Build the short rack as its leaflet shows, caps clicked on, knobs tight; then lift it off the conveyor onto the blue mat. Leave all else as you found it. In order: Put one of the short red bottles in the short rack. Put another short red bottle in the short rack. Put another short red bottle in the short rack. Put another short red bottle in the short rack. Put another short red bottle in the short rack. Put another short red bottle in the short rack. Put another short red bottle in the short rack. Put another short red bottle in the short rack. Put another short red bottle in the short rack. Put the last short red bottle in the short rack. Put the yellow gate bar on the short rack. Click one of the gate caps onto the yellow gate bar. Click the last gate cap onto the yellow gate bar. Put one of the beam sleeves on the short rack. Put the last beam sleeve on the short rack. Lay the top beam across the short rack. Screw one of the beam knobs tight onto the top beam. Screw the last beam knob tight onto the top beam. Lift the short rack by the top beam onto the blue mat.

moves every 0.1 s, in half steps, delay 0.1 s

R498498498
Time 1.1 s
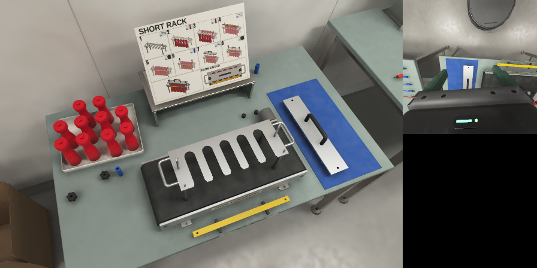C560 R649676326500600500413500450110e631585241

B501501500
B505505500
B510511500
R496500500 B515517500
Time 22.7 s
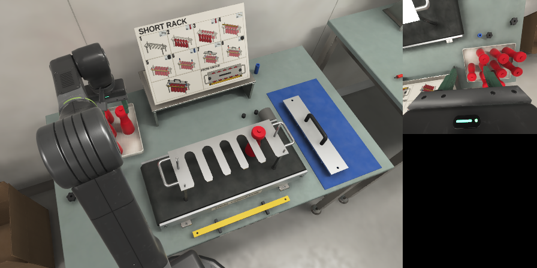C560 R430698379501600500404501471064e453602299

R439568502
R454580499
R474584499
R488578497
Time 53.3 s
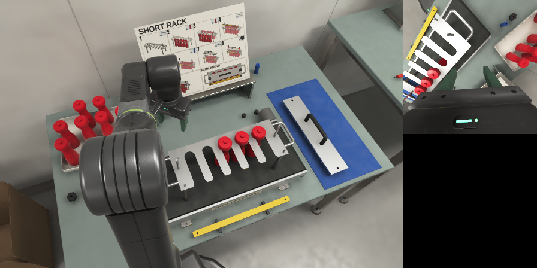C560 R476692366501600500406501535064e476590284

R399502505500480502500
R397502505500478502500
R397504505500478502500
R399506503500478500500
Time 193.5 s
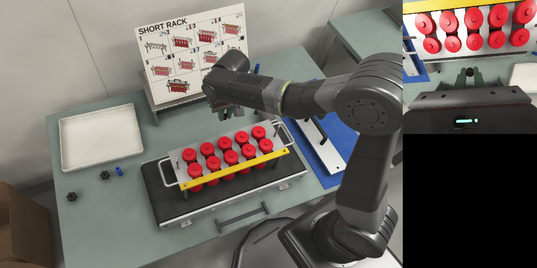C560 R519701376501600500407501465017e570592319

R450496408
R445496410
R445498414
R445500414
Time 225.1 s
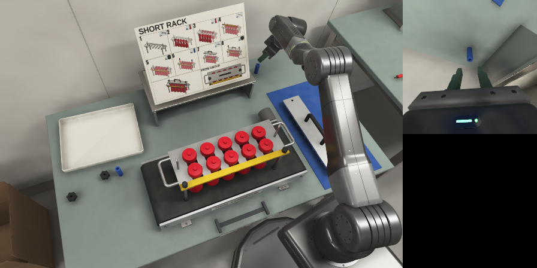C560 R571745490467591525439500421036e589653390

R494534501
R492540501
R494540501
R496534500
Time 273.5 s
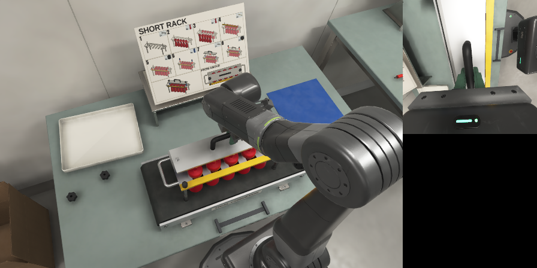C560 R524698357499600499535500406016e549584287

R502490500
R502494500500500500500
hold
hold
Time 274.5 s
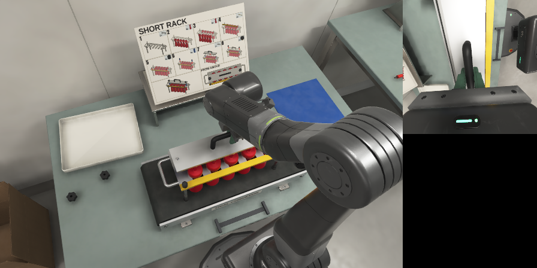C560 R524698357498600499535500406016e549583287

R500500498
R500502498
R500504498
R498506496
R498508496
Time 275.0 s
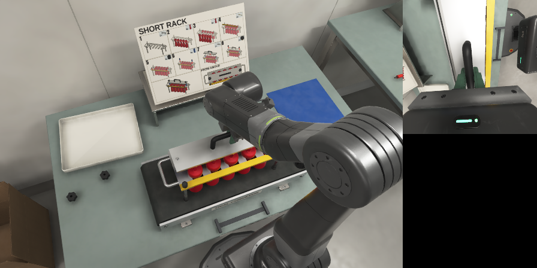C560 R524698357498600499535500406016e549583287

R498510496
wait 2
R500506496
R500502496
R498498496
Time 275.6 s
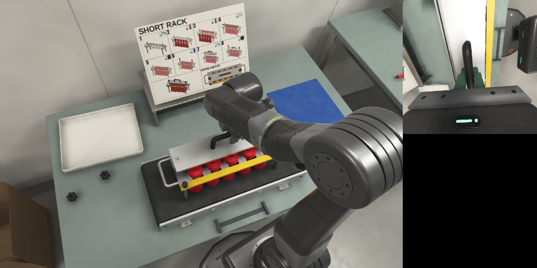C560 R524698357498600500535501406016e549583287

R499494494
R498488496
R498486496
hold
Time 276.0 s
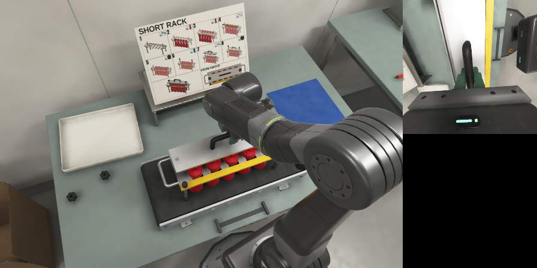C560 R524697356498600499535500407016e549583286

hold
hold
R500496498
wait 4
R502494500
hold
hold
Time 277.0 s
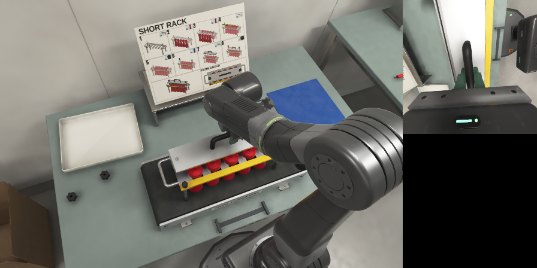C560 R524697356498600499535500406016e549583286

hold
R502496498
hold
R502496498
R502496498
R500498498
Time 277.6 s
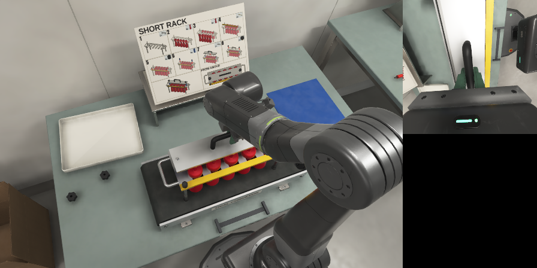C560 R524697356498600499535500406016e549583287

hold
R502498500
R502498500
hold
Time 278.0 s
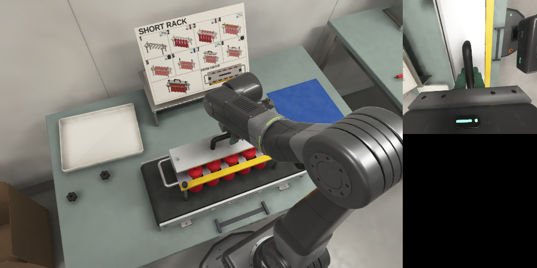C560 R524698356498600499535500406016e549583287

R500498498
hold
hold
hold
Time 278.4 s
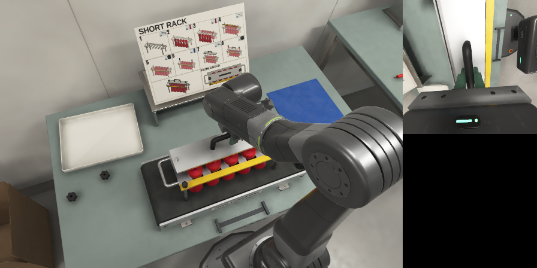C560 R524698356498600499535500406016e549583287

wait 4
R498494498
hold
R500496500
hold
R500496500
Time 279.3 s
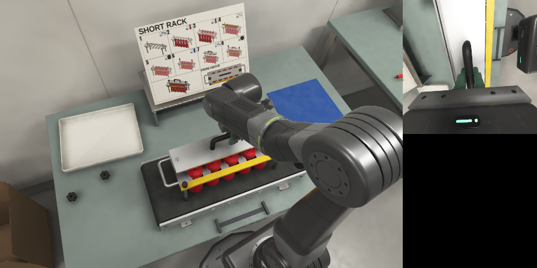C560 R524699357498600499535500406016e549583287

hold
hold
R500496498500500502500
R500500498
R500500498
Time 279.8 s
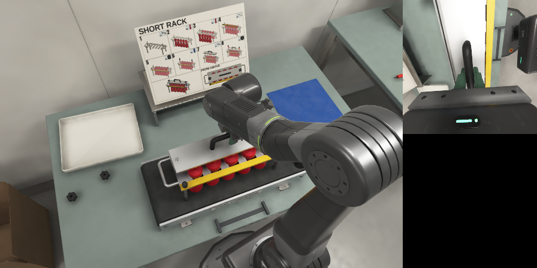C560 R524699357497600499535500406016e548584288

R500500498
hold
hold
R500502498500500500530
hold
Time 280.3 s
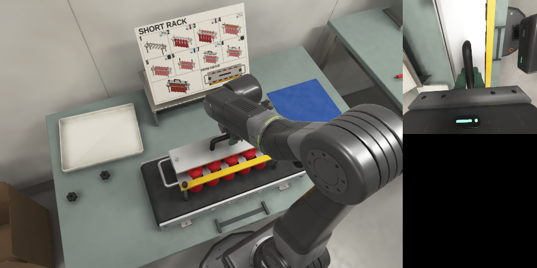C560 R524700357497600499535500406016e548584288

hold
hold
hold
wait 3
R502486498500500500506
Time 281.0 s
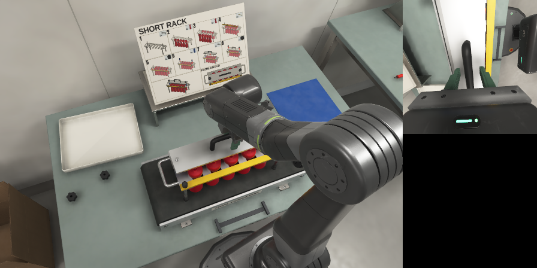C560 R524700356497600499535500406046e548584288

R502472498
R500456498502500498500
R498444498
R488438499500500498500
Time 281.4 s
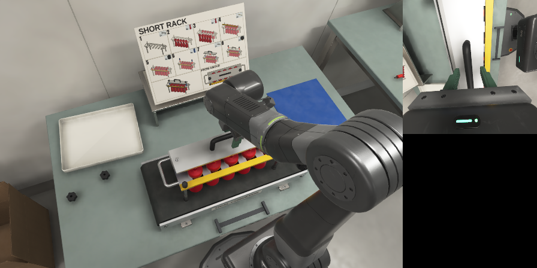C560 R524694356498600499535500407052e550583285

R478440500500498496500
R470458499500490498500
R464478498500482500500
R454492499500474500500
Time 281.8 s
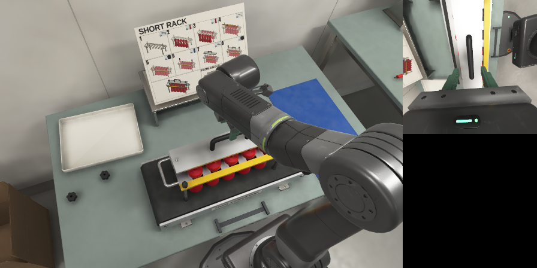C560 R519683356499600500539500408052e552582280

R440498500500466500500
R430500497500462500500
R424498496500462500500
R422500496500464500500
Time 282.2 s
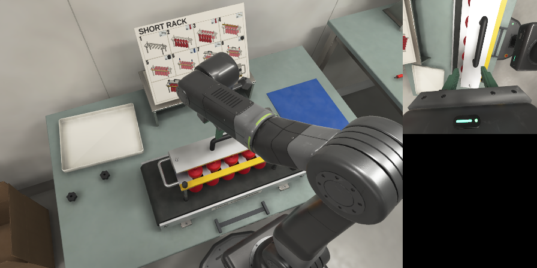C560 R507682356500600500559500420052e548583283

R420502495500464502500
R420504497500462502500
R420504499500462502500
R421506502500462502500
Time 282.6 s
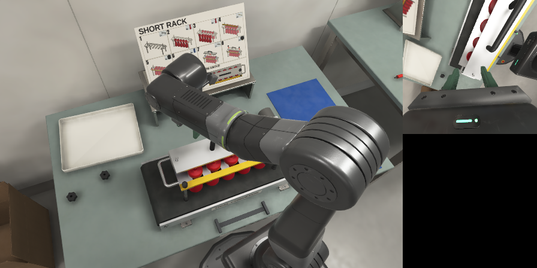C560 R489682355500600500580500440052e540585288

R423506502500462500500
R424504498500464500500
R422502496500464502500
R422500496502462502500
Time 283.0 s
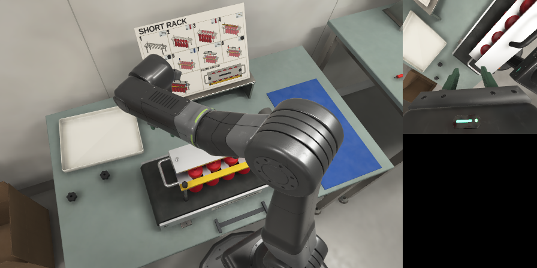C560 R472683355501600500594499465052e529588293

R424500498502462502500
R426500498500464502500
R426502496500464500500
R426506496500462500500
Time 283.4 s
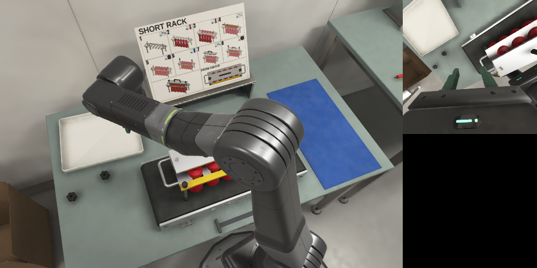C560 R454684354500600500600500493052e519592296

R430510497500462502500
R436514499500462502500
R442516500500464500500
R448522498500464500500
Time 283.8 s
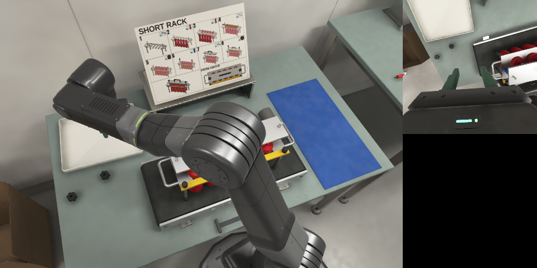C560 R438686353500600500598500522052e507598299

R450526497500464502500
R452532499500472502500
R454540501500482502500
R460552502502488502500
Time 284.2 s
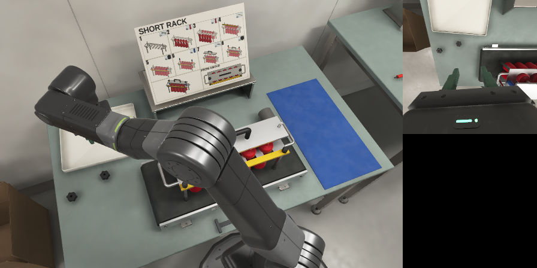C560 R426692353500600500589500546052e498605301

R466560500
R472568499500496500500
R476574497500496500500
R484578496500496502500
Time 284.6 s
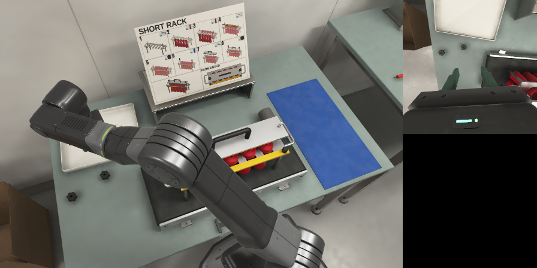C560 R418706353500600500586500551052e489613303

R492576497500496502500
R492576501500496500500
R490578503500496500500
R490578503500496502500
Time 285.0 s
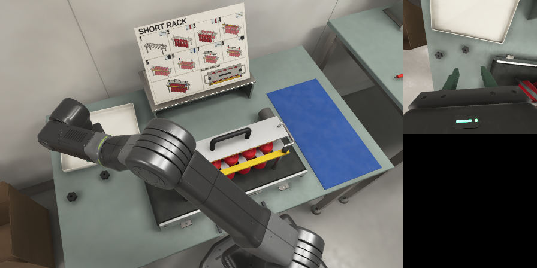C560 R415723353500600500584500554052e482621306

R492574501502496502500
R492572499502494500500
R488572499
R488570503500496500500
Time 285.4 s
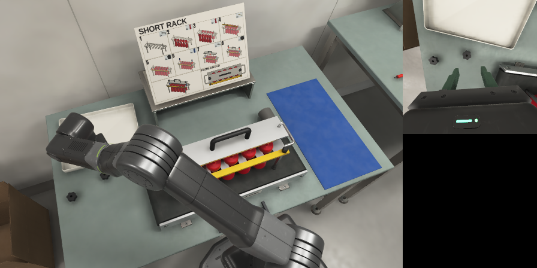C560 R412740354500600500582500557052e475631308

R492564503500496502500
R496556502
R498546502500498500500
R498530502500498500500
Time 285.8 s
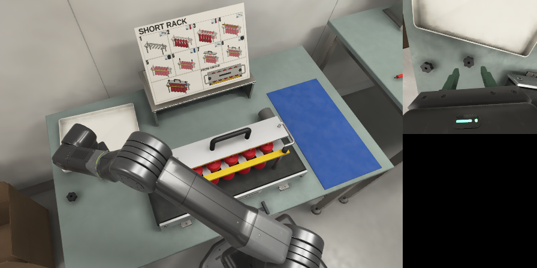C560 R410755354500600500581500559052e470641310

R500518500
R502508500
hold
hold
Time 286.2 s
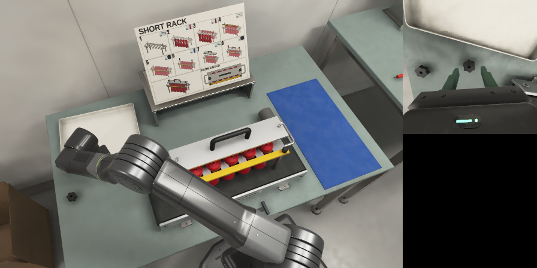C560 R409760354500600500580500560052e468645311

hold
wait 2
R504496498
hold
hold
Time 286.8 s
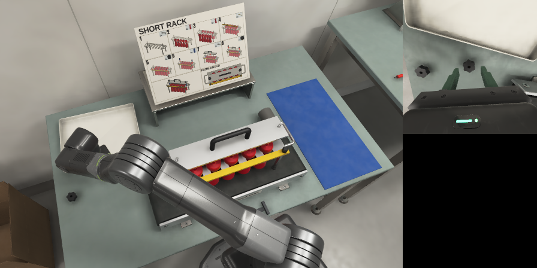C560 R409760354500600500580500560052e468644311

R502498500
hold
R502500500
R502508498
R502516498
R502524498
R502528498
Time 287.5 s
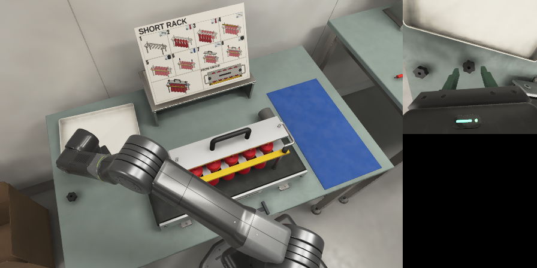C560 R409762354500600500580500560052e468646311

R500528498
R498526500
R498520500500502500500
R500512498
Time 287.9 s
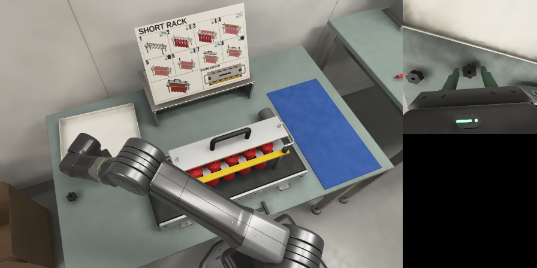C560 R409768354500600500580500560052e466650312

R502504498
hold
R502498500
hold
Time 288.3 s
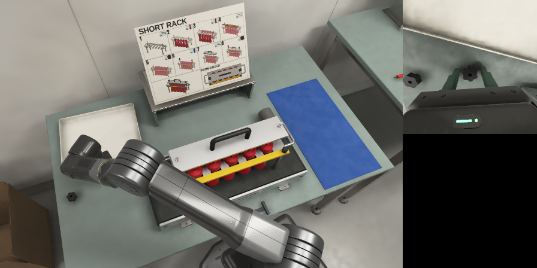C560 R409771354500600500581500559052e465652312

R502498500500500502460
R502498500500500502460
R502496500500500500460
hold
R502498498
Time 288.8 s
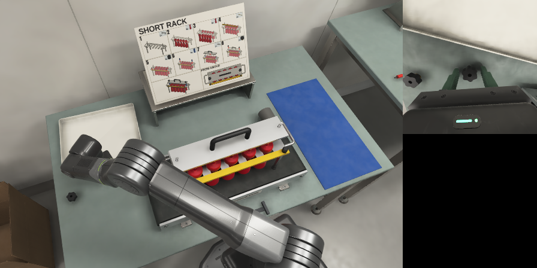C560 R409770354500600500581500559052e465651312

R502498498502500500462
hold
hold
hold
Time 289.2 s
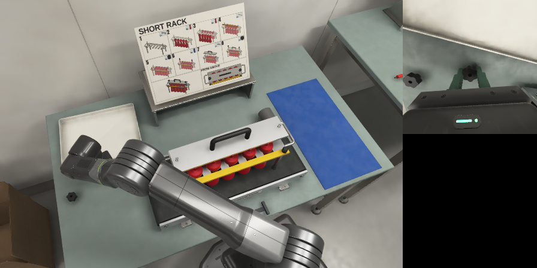C560 R409770354500600500581500559031e465651312

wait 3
R502486500
R500472498
R502456498
R504446496
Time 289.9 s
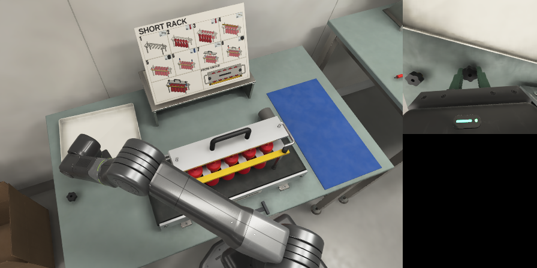C560 R408768354500600501581500559031e466649311

R508442499
R512440499
R516426498
R519410496
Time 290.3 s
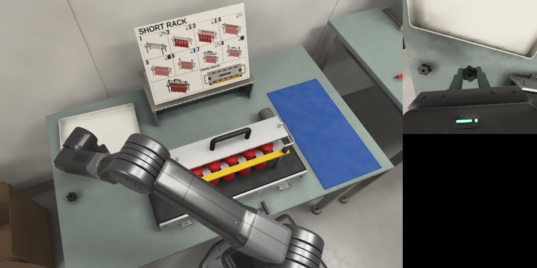C560 R410756354500600501581500559031e470641310

R523402496
R526402497498500500500
R526402497
R525402497
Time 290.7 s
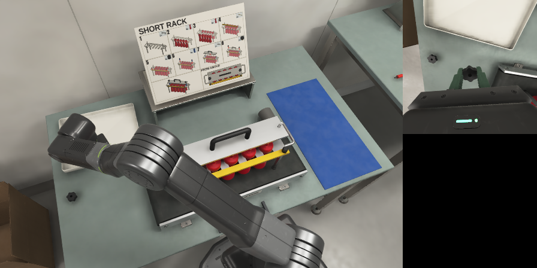C560 R414736353499600500581500559031e478627307

R525398493
R527396489
R536398488
R547402489
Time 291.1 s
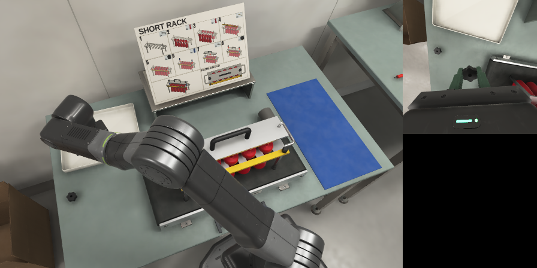C560 R419714352499600500581501559031e488614303

R564412489
R578424488500498500500
R588442487500496500500
R594460484500496498500
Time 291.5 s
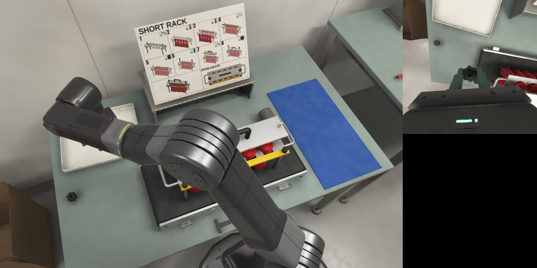C560 R432695350499600500580501559031e502601298

R600476483500496498500
R605486481500496500500
R607492479500496500500
R603496477500496498500
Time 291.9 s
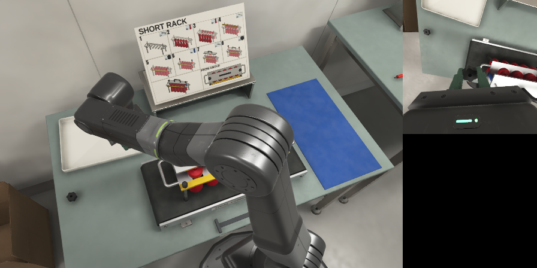C560 R454689346499600500579501562031e519591293

R593498480500496498500
R580498482
R566500487500496500500
R551504491
